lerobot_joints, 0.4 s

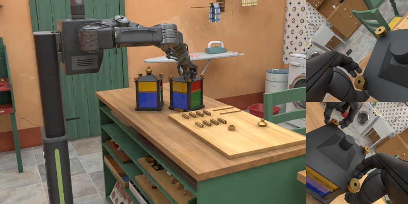R joints 91 14 -109 76 65 -45 53, 622 28 192, 1 0 -100, 91 42 0, 36, tips 13 15 104, 20 64 105, 6 64 105, -9 34 55, -18 33 50. L joints 98 33 -121 75 73 -38 52, 673 196 191, 0 0 -100, -100 9 0, 36, tips 12 -15 104, 20 -64 106, 5 -64 105, -9 -34 55, -18 -33 50. Torso joints 857. Base. Camera -189 -1626 572, 33 91 -26, 94 -35 -3
{"right_j1.pos": 91.4, "right_j2.pos": 13.6, "right_j3.pos": -108.7, "right_j4.pos": 76.2, "right_j5.pos": 64.9, "right_j6.pos": -45.4, "right_j7.pos": 53.4, "right_grip.pos": 45, "right_thumb_x.pos": 12.6, "right_thumb_y.pos": 15.2, "right_thumb_z.pos": 104.3, "right_index_x.pos": 19.6, "right_index_y.pos": 63.7, "right_index_z.pos": 105.1, "right_middle_x.pos": 5.6, "right_middle_y.pos": 64.0, "right_middle_z.pos": 105.3, "right_ring_x.pos": -8.7, "right_ring_y.pos": 33.6, "right_ring_z.pos": 55.3, "right_little_x.pos": -17.6, "right_little_y.pos": 32.7, "right_little_z.pos": 49.9, "left_j1.pos": 98.0, "left_j2.pos": 33.0, "left_j3.pos": -121.1, "left_j4.pos": 74.9, "left_j5.pos": 73.3, "left_j6.pos": -37.9, "left_j7.pos": 51.8, "left_grip.pos": 44, "left_thumb_x.pos": 12.4, "left_thumb_y.pos": -15.2, "left_thumb_z.pos": 104.2, "left_index_x.pos": 20.3, "left_index_y.pos": -63.6, "left_index_z.pos": 105.8, "left_middle_x.pos": 5.0, "left_middle_y.pos": -63.5, "left_middle_z.pos": 104.9, "left_ring_x.pos": -8.7, "left_ring_y.pos": -33.8, "left_ring_z.pos": 55.3, "left_little_x.pos": -18.2, "left_little_y.pos": -32.7, "left_little_z.pos": 50.1, "t1.pos": 857.2, "forward.pos": 0.0, "left.pos": 0.0, "turn_left.pos": 0.0}

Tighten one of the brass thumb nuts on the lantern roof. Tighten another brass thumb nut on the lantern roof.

{"right_j1.pos": 91.3, "right_j2.pos": 13.6, "right_j3.pos": -108.8, "right_j4.pos": 76.1, "right_j5.pos": 64.9, "right_j6.pos": -45.4, "right_j7.pos": 53.3, "right_grip.pos": 45, "right_thumb_x.pos": 12.0, "right_thumb_y.pos": 15.3, "right_thumb_z.pos": 104.3, "right_index_x.pos": 20.3, "right_index_y.pos": 64.4, "right_index_z.pos": 105.0, "right_middle_x.pos": 5.7, "right_middle_y.pos": 63.9, "right_middle_z.pos": 105.3, "right_ring_x.pos": -8.7, "right_ring_y.pos": 33.5, "right_ring_z.pos": 55.3, "right_little_x.pos": -18.0, "right_little_y.pos": 32.9, "right_little_z.pos": 49.3, "left_j1.pos": 97.8, "left_j2.pos": 32.6, "left_j3.pos": -120.9, "left_j4.pos": 74.2, "left_j5.pos": 73.6, "left_j6.pos": -37.9, "left_j7.pos": 51.5, "left_grip.pos": 45, "left_thumb_x.pos": 12.0, "left_thumb_y.pos": -14.8, "left_thumb_z.pos": 104.2, "left_index_x.pos": 20.3, "left_index_y.pos": -63.7, "left_index_z.pos": 105.8, "left_middle_x.pos": 4.9, "left_middle_y.pos": -63.6, "left_middle_z.pos": 104.7, "left_ring_x.pos": -8.7, "left_ring_y.pos": -33.7, "left_ring_z.pos": 55.3, "left_little_x.pos": -17.9, "left_little_y.pos": -32.7, "left_little_z.pos": 50.2, "t1.pos": 857.2, "forward.pos": 0.0, "left.pos": 0.0, "turn_left.pos": 0.0}
